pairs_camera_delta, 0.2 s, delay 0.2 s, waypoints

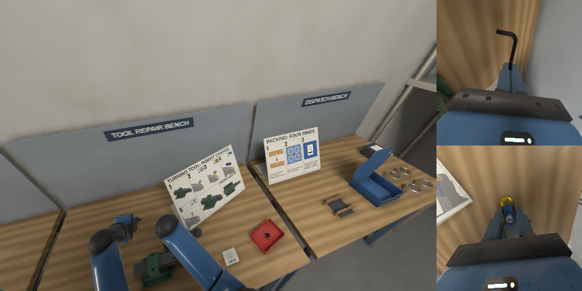R -149 439 696, 9 76 64, 33 58 -74, 32. L -374 336 744, -6 15 99, -6 -99 14, 6. Base. Camera 860, 0 -79 -62

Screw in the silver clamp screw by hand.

R: position x=+0 y=-8 z=-6 rotation rx=-1.9 ry=-9.1 rz=-1.2 | L: position x=-1 y=+0 z=+0 rotation rx=-0.8 ry=-0.4 rz=-0.2 grip=-6 | base forward=+0 left=+0 turn_left=+0.0
